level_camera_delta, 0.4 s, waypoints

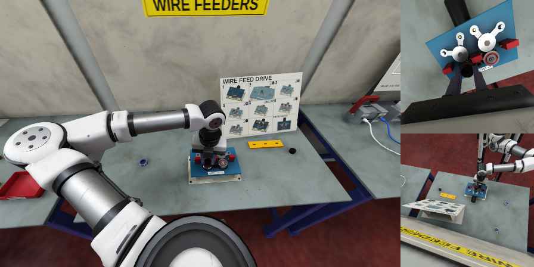R 30 491 321, 0 100 -1, 99 0 -11, 26. Base. Head -4 47. Camera 599, 0 73 69, 100 0 0

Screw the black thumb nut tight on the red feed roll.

R499499501500601499491 B500500500 E502500
